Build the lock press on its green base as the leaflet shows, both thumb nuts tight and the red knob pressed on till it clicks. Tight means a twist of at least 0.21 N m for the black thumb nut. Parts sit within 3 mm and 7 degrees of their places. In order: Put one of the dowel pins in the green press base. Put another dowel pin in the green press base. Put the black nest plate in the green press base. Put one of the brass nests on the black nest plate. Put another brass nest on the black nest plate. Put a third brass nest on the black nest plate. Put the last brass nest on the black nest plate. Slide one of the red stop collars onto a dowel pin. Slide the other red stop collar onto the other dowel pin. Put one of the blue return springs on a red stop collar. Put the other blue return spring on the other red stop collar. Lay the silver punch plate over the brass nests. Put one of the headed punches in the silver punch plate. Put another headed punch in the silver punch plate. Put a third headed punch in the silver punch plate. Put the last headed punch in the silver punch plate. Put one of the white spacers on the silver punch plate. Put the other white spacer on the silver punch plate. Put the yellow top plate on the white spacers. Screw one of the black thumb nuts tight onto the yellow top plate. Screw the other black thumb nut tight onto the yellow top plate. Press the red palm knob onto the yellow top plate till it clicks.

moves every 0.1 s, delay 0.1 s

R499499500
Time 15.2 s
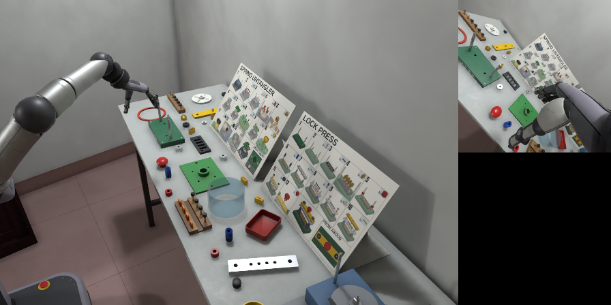C535 R425657543500600500588500547080t513490603i518589604m503589605r489590602e383617459

Rm500499500
Ri498500500m500484499r500491501
Ri496500500m500463488r500464495
Ri496500500m501452468r502446473
Ri497500500m502463463r502455456
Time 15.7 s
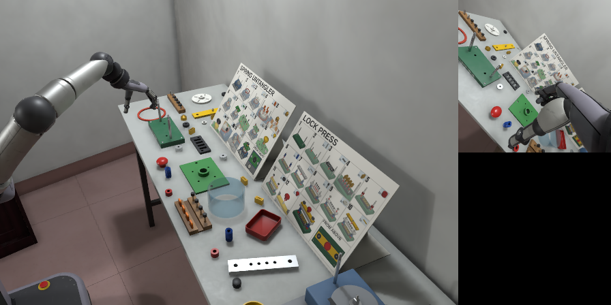C535 R425657543500600500588500547069t513490603i514589604m504554594r489556597e383617459

Rm502482471r502478459
Rr501496477
Rm500498494
Rm500500496r500500497
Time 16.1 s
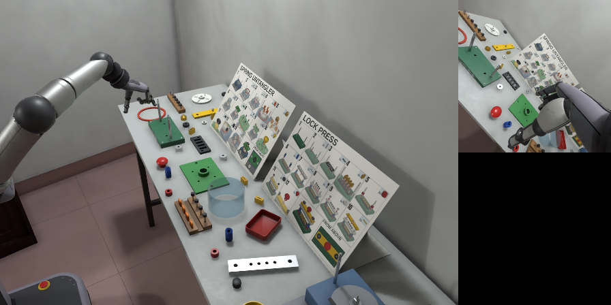C535 R425657543500600500588500547060t513489603i513589604m505536565r492534557e383617459

B501502500
B504508500
B509517500
B514526500
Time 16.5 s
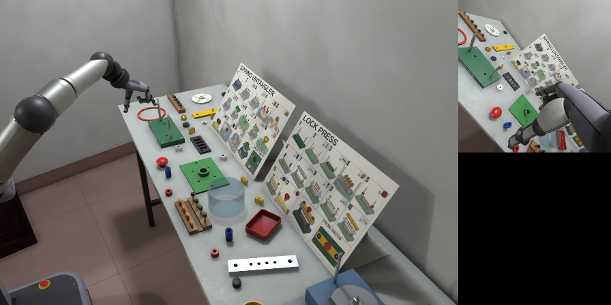C535 R425657546500600500588500547060t513489603i513589604m505537562r491534555e383617463

B518534500
B522541500
B525547500
B528553500
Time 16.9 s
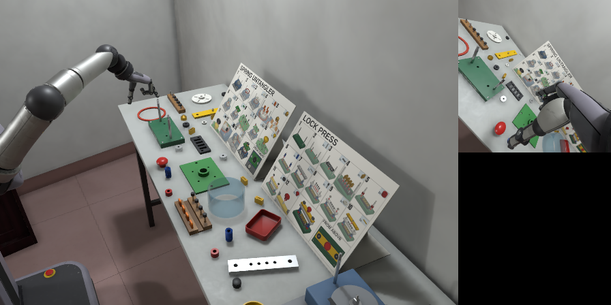C535 R425657565500600500588500547060t513489603i513589604m505537562r491534555e383617481

B531558500
B533562500
B534564500
B534565500
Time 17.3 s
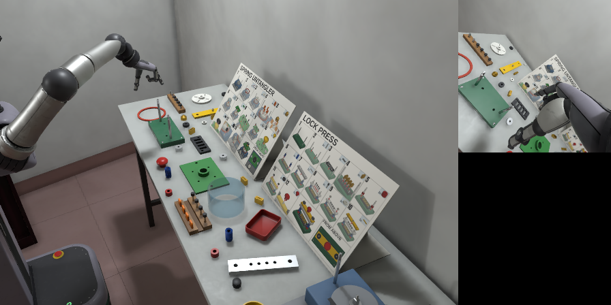C535 R425657597500600500588500547060t513489603i513589604m505537562r491534555e383617509

B534565500
B534563500
B533561500
B531557500
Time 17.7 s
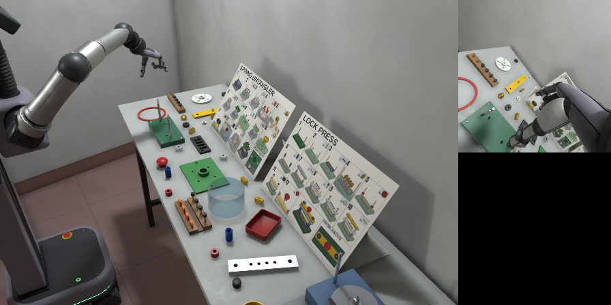C535 R425657623500600500588500547060t513489603i513589604m505537562r491534555e383617539

B528553500
B525547500
B521541500
R499499499 B517533500
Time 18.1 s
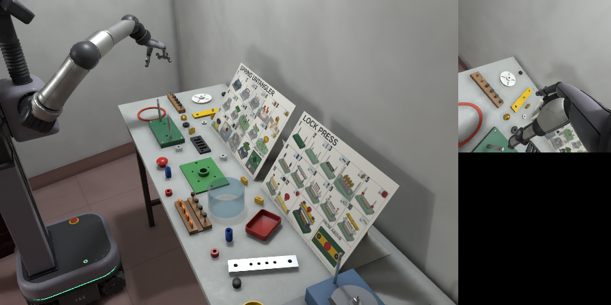C535 R425657646500600500588500547060t513489603i513589604m505537562r491534555e383617561

B513525500
B509516500
B504508500
hold
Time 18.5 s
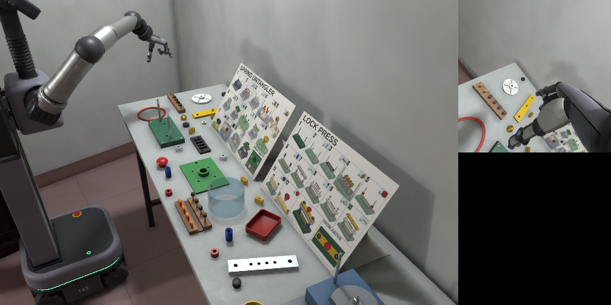C535 R425657654500600500588500547060t513489603i513589604m505537562r491534555e383617570

hold
hold
hold
hold
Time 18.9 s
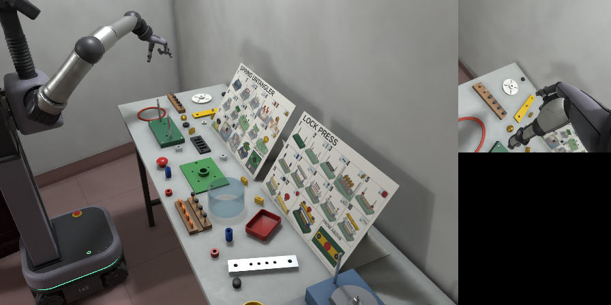C535 R425657654500600500588500547060t513489603i513589604m505537562r491534555e383617570

hold
hold
R500511508500498500500t500506501i500494501
R501523517500497500500t500512501i500489501
R503538527500495500500t500512501i500487501
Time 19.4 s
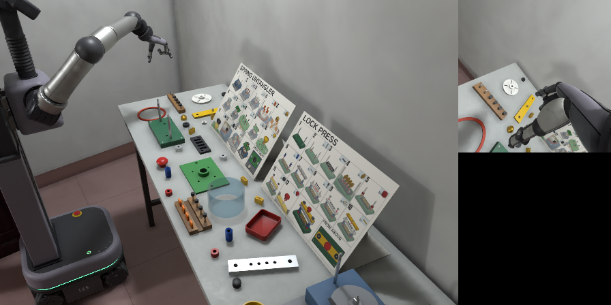C535 R425660655500600500588500548052t513495604i513583605m505537562r491534555e384618571

R504547534500494500500t500513500i500487500
R505552537500493500500t500512500i500487500
R505554538500493500500t500513500i500487500
R504555538500493500500t500513500i500488500
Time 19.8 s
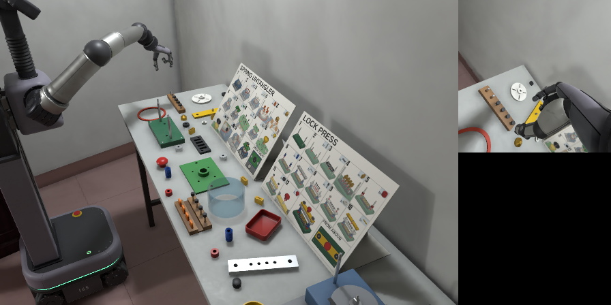C535 R427675666500600500584501554029t513510605i513567605m505537562r491534555e387625581

R504555539500493499500t500511500i500488500
R504555539501492499500t500508500i500495500
R504554537501492499500t500502500i500495500
R503551528t500503500
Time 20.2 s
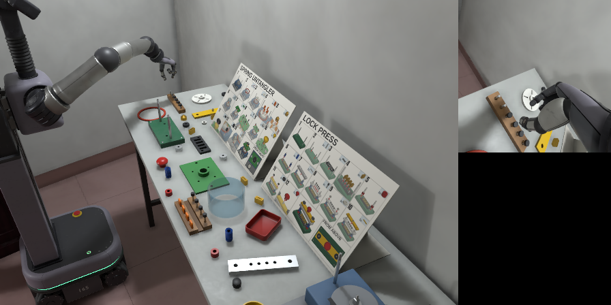C535 R429693679500600499579501561014t513520605i513557605m505537562r491534555e389637593

R501545518t500502499i500497499
R500531509t501514496i501486496m500500498r500500499
R500516503500499500500t500504499i500496499m500500499r501500500
Rt501514496i502487496m500500498r500500498
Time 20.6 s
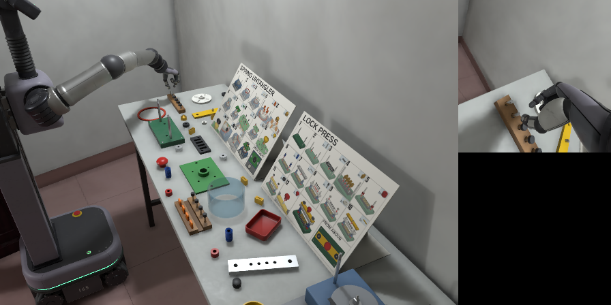C535 R429705683500600500578500563001t513528602i514547603m505537561r492534555e390644598

Rt500499501i500502501m500500501r500500501
R499499500t499495502i499508502
Ri498511503r500500501
hold
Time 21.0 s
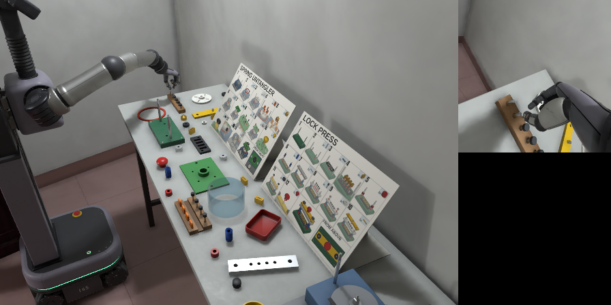C535 R429705683500600500577500564006t513526604i513553605m505537562r492534556e390645598

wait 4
R498498500
hold
hold
hold
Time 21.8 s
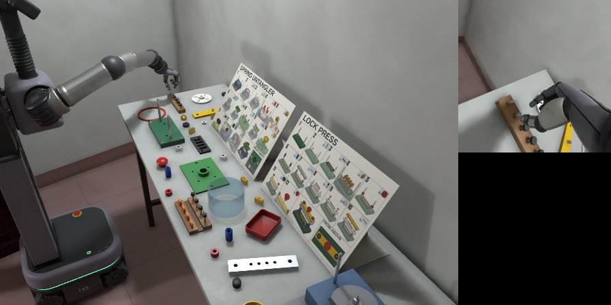C535 R429705684500600500577500563009t512524605i513555605m505537562r492534555e390645598

hold
R499507499
R499515499501500499500
R499520499
R499520499
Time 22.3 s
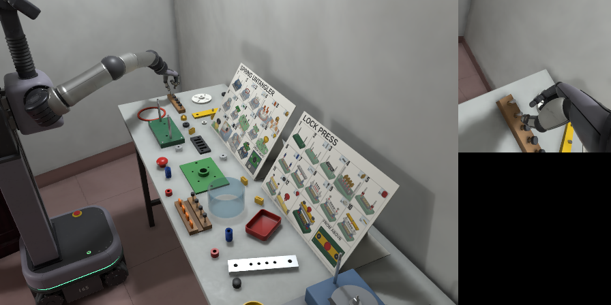C535 R429707683500600500577500563009t512524605i513555605m505537562r492534555e390646598

R499517499
R499513500
hold
hold
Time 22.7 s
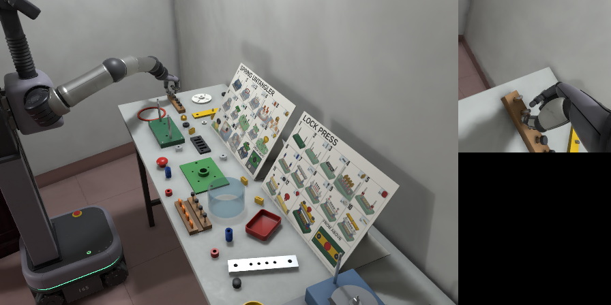C535 R429713683500600500577499564009t512524605i513555605m505537562r492534555e391648598

hold
hold
Rt500505500i500496500
Rt500506500
Ri500495500
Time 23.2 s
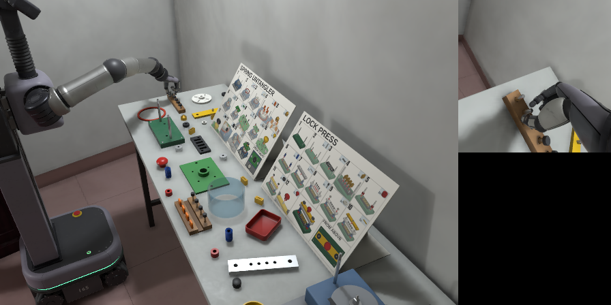C535 R429713683500600500577499564005t512527605i513553605m505537562r492534555e391648598

Rt500505500i500495500
Rt500505500i500495500
Rt500505500i501495500
Rt500501499i500498499
